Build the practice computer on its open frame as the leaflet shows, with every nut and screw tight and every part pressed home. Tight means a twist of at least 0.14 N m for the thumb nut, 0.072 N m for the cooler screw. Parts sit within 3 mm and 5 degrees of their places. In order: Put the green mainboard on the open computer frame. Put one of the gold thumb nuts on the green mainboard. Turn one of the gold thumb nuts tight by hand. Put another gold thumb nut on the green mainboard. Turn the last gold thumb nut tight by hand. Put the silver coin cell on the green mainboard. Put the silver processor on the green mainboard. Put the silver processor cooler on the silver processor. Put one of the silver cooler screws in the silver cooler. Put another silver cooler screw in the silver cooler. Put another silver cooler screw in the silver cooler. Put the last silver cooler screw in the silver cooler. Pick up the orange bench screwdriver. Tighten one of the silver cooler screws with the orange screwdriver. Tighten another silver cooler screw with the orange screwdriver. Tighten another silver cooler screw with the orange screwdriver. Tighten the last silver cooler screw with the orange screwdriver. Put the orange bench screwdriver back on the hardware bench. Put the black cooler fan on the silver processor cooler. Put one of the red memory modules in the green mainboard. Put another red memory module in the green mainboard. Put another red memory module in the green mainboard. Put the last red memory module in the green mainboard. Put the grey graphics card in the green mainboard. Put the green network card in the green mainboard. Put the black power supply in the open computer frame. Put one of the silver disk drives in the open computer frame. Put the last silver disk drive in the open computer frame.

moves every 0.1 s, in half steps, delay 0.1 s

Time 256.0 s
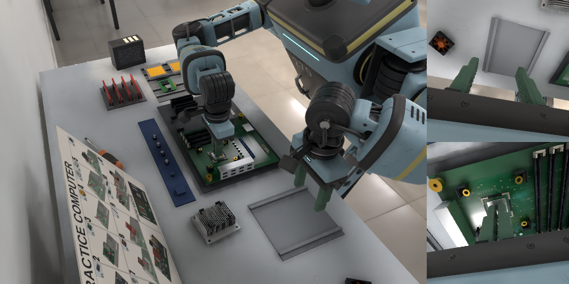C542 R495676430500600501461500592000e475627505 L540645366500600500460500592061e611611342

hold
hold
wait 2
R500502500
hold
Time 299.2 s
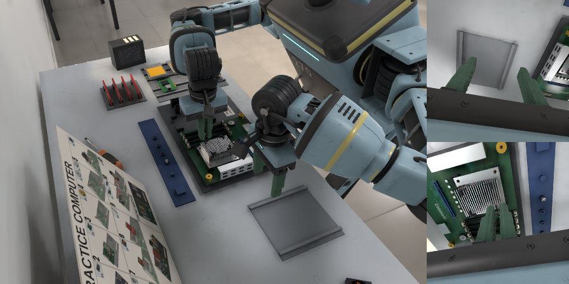C542 R490659429500600500408500460008e475616503 L521650379500600500460500592067e586615342

R570498484
R565502484
R558510488
R540526492
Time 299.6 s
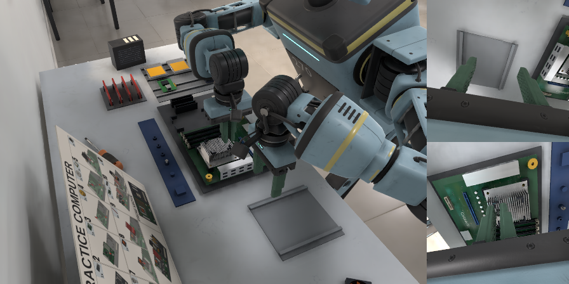C542 R505660425500600500408500461008e478617497 L521650379500600500460500592067e586615342

R521536497
R507538500
R500534500
R500528500
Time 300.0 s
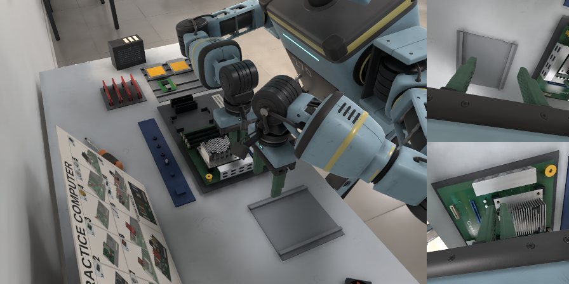C542 R507668425500600500408500460008e479621496 L521650380500600500460500592067e586615342

R500518500
hold
R500502500501500502500
hold
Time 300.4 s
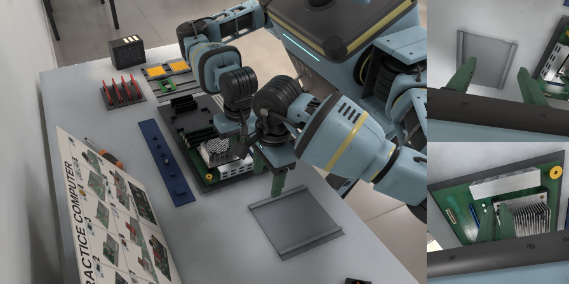C542 R507670425500600500408500460008e479622496 L521650380500600500460500592067e586615342

hold
R499502498
R499504498
R502506499
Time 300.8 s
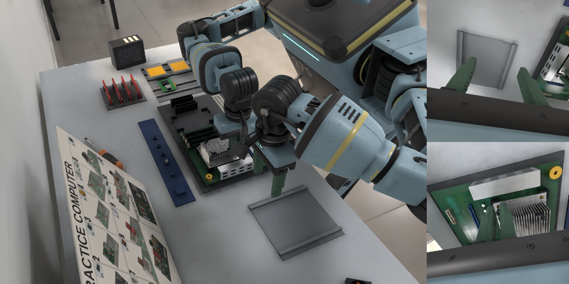C542 R507671425500600500408500461008e479622496 L521650380500600500460500592067e586615342

R502508499
R501508497
R499506498
hold
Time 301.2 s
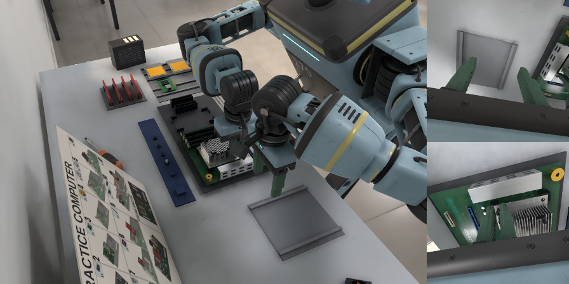C542 R507672424500600500408500460008e479623496 L521650379500600500460500592067e586615342

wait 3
R501500502
R501502502
R501502502
R501502502
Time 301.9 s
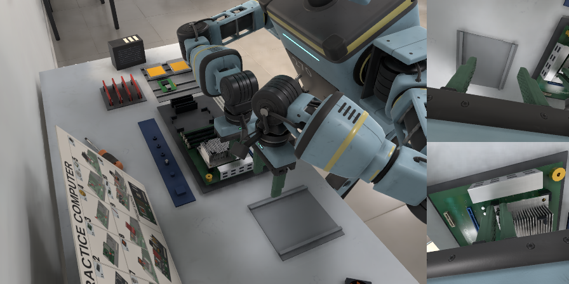C542 R507673425500600500408500460008e479623496 L521650380500600500460500592067e586615342

R500502500
R500504500
hold
R500502500
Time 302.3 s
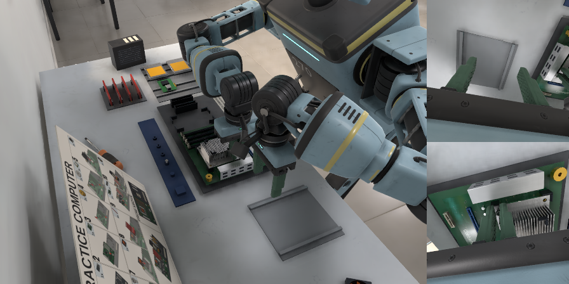C542 R508673425500600500408500460008e479624496 L521650379500600500460500592067e586615342

R500502500497500499500
hold
R500502500500500500500
hold
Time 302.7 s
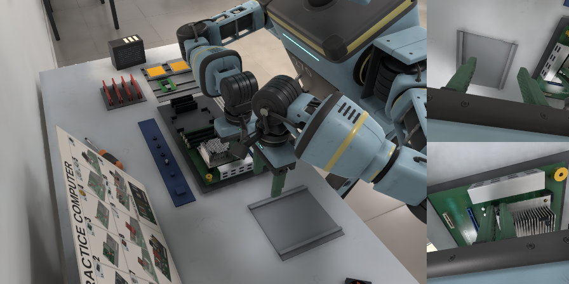C542 R508674425500600499408500460008e479624496 L521650380500600500460500592067e586615342

R500504500
hold
R500504500
hold
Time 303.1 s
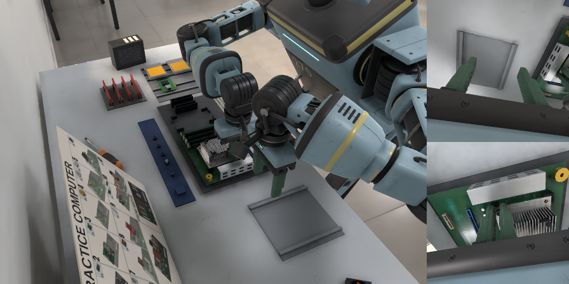C542 R508674425500600500408500460008e479625496 L521650379500600500460500592067e586615342

R500504500
hold
R500500500
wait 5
R500500500500500500506
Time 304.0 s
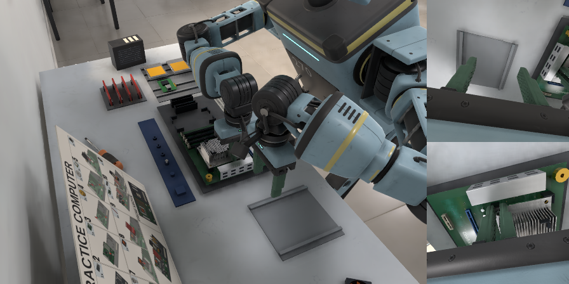C542 R508675425500600500408500460008e479625496 L521650379500600500460500592067e586615342

hold
hold
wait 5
R500492500
R501484502
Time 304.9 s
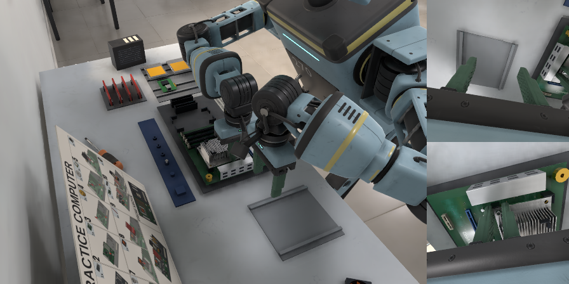C542 R508675425500600500408500460014e479624496 L521650379500600500460500592067e586615342

R501474502
R498466501
R494460501
R487458501
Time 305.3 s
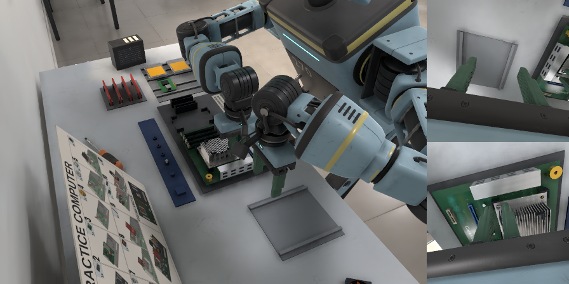C542 R507668425500600500408500460014e479621496 L521650380500600500460500592067e586615342

R466470502
R445486503500500500505
R432496504
R425502503
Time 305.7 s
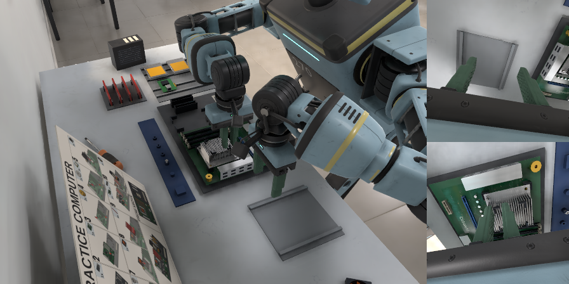C542 R499663425500600500408500460019e477618500 L521650379500600500460500592067e586615342

R422504503500500500497
R423502504
R421500505
R419502505
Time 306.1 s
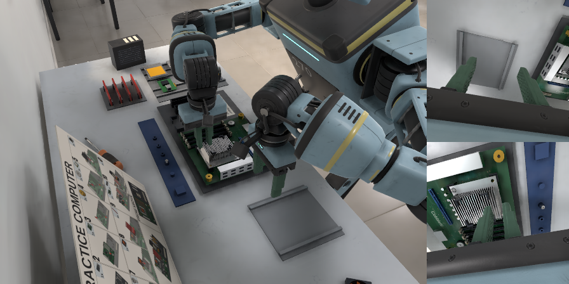C542 R482663427500600500408500460016e475617503 L521650379500600500460500592067e586615342

R421504505
R424506506501500502500
R433514505501500502504
R448526503
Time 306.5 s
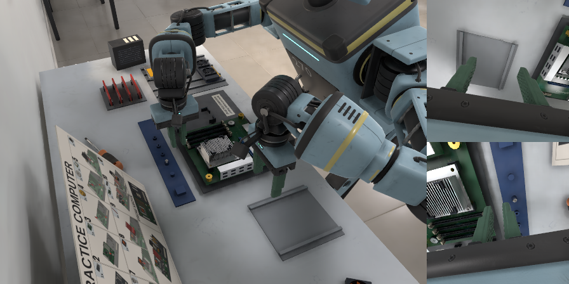C542 R464664428500600500408500460016e474617504 L521650380500600500460500592067e586615342

R468540501
R486550499
R497548499
R500540500
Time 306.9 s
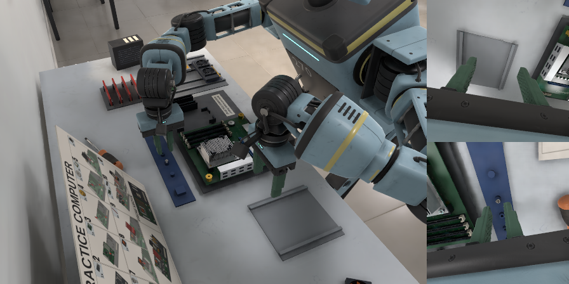C542 R458674428500600500408500460020e475621503 L521650379500600500460500592067e586615342

R500530500
R500520500500500500503
hold
R500502500500500500494
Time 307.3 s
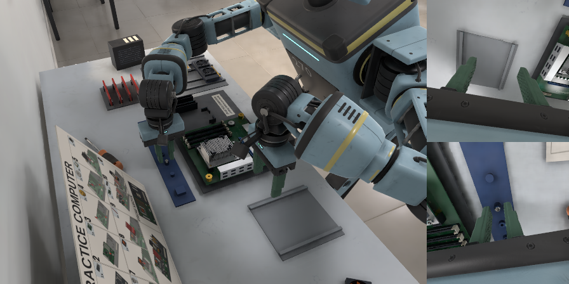C542 R458679428500600500408500460023e475624503 L521650380500600500460500592067e586615342

hold
hold
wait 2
R500502500
R499504498
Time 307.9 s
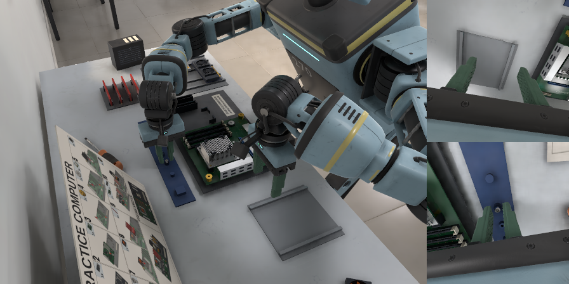C542 R458679428500600500408500460017e475624503 L521650379500600500460500592067e586615342

R502510499
R503512498
R503508498
R502504499
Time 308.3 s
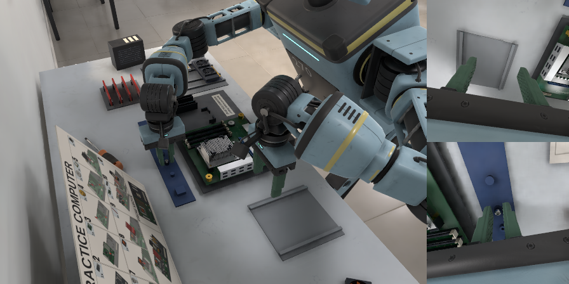C542 R459681428500600500408500460017e476625503 L521650379500600500460500592067e586615342

hold
hold
R500500500497502499500
hold
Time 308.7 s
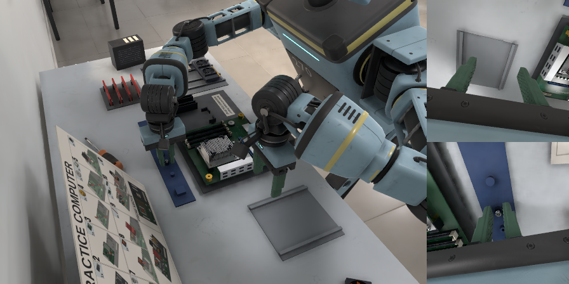C542 R459682428500600500408500461017e475625503 L521650379500600500460500592067e586615342

R500502500500500500500
hold
R500500500500500500495
R500500500500500500500
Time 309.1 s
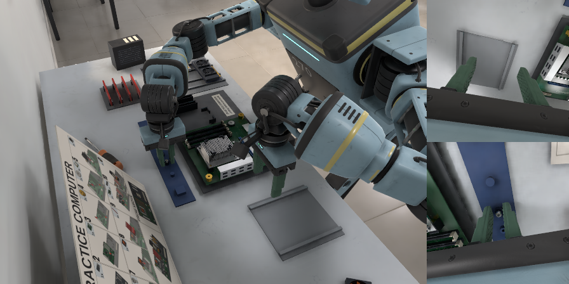C542 R459682428500600499408500461014e475625503 L521650379500600500460500592067e586615342

R500500500500500500496
R500500500500500500496
R500500500500500500497
hold
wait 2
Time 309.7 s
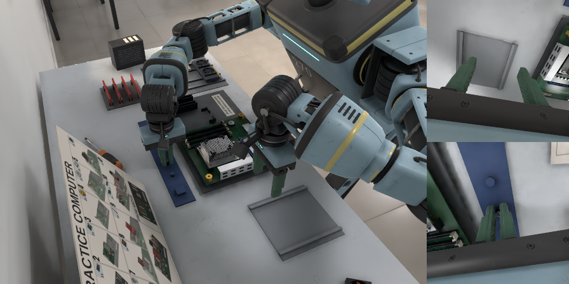C542 R459682428500600499408500461009e475625503 L521650380500600500460500592067e586615342

R500494500
R500486500
R500474500
R500464500
R500454500
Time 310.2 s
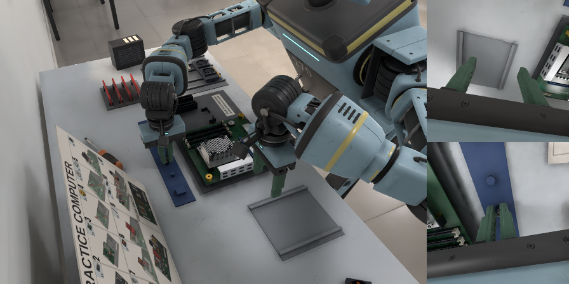C542 R459678428500600499408500461008e475623504 L521650379500600500460500592067e586615342

R502446499
R505440497
R515440493
R530456489
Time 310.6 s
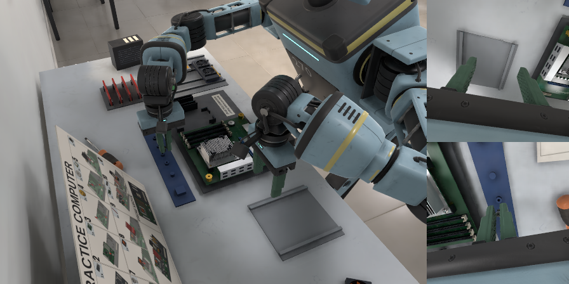C542 R460666427500600499408500461008e475616503 L521650380500600500460500592067e586615342

R547474485
R560488483
R566494481
R569498479
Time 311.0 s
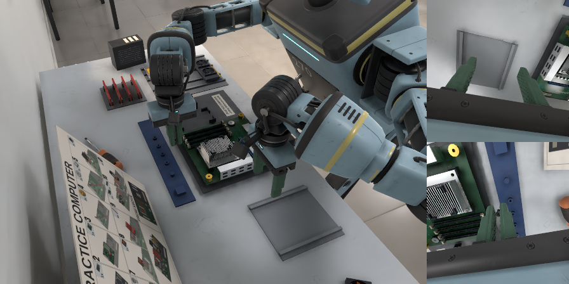C542 R471660424500600499408500461008e476615500 L521650379500600500460500592067e586615342

R573500477
R568502478
R560508480
R540522485
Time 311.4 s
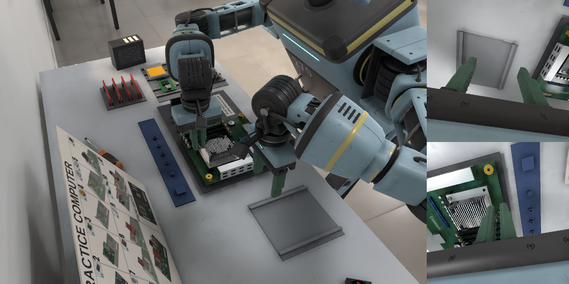C542 R486660419500600499408500461008e479615495 L521650379500600500460500592067e586615342

R523534491
R510538497502500499500
R503536498
R500528500
